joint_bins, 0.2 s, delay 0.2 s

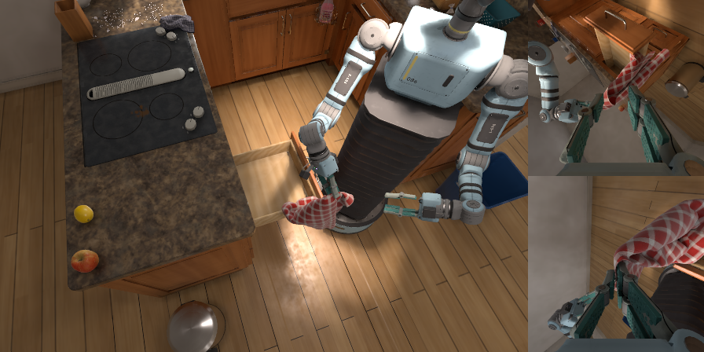R joints 33 9 98 47 -107 -129, 481 -119 1075, 27 59 -76, -40 -65 -64, 3. L joints 15 13 94 78 -89 -15, 407 70 1034, 14 -91 -39, 54 40 -74, 40. Torso joints 472. Camera 923 -159 1970, -39 -20 -90, -45 89 0

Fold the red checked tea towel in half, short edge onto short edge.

128 128 128 128 128 128 10 132 129 116 136 127 149 84 128
